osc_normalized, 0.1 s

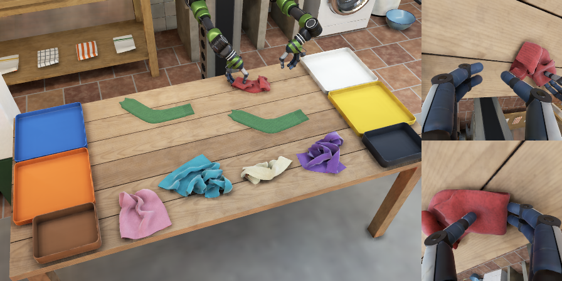R 420 -149 24, 15 13 -98, -73 -66 -20, 50, tips 0 -34 145, 12 33 147, -12 33 147. L 499 97 102, 0 -25 -97, -1 -97 25, 29, tips 0 24 146, 12 -22 147, -12 -23 147. Base. Camera 1883 -969 1393, -61 27 -74, 41 91 0

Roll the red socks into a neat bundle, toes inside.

[-0.001, 0.001, -0.003, 0.000, 0.000, 0.000, 0.23, 0.000, 0.012, 0.000, 0.000, -0.015, 0.000, 0.000, -0.014, 0.000, 0.000, 0.000, 0.000, 0.000, 0.000, 0.000, 0.53, 0.000, 0.000, 0.000, 0.000, 0.000, 0.000, 0.000, 0.000, 0.000, 0.000, 0.000, 0.000]
